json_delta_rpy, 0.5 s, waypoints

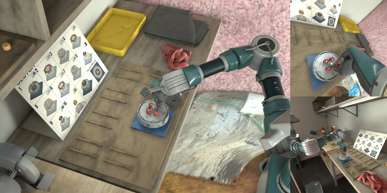R 506 -333 116, -1 0 -100, 67 -74 -1, 3, tips 15 33 125, 15 60 126, 7 44 67, -10 42 60, -22 40 55. Base. Camera 246 503 1084, 24 -64 -73, -94 -35 0

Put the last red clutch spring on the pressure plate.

{"arm": {"position": {"x": -0.5, "y": -0.6, "z": -20.9}, "rotation": {"roll": -0.5, "pitch": -0.6, "yaw": 0.3}, "grip": 0.00, "thumb": {"thumb_x": 0.6, "thumb_y": 5.9, "thumb_z": -2.1}, "index": {"index_x": 1.2, "index_y": -6.6, "index_z": -2.2}, "middle": {"middle_x": 0.0, "middle_y": 0.0, "middle_z": 0.2}, "little": {"little_x": 0.9, "little_y": 0.0, "little_z": -0.5}}, "base": {"forward": 0.2, "left": 0.4, "turn_left": 0.0}}
